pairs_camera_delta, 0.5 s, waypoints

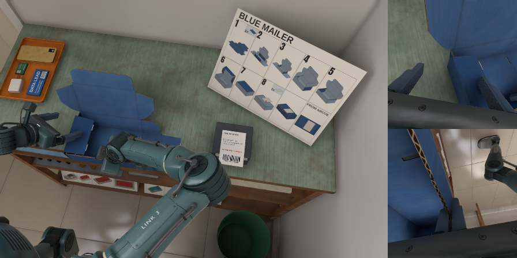R -278 106 986, -43 29 85, -14 91 -39, 3. L -411 -13 991, 45 -21 86, 80 53 -29, 102. Base. Camera 984, 1 -40 -92

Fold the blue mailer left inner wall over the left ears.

R: position x=+0 y=+0 z=+1 rotation rx=-0.2 ry=+0.1 rz=+0.0 grip=-3 | L: position x=+5 y=-13 z=+11 rotation rx=+5.6 ry=+12.3 rz=+8.3 grip=+4 | base forward=+0 left=+0 turn_left=+0.0
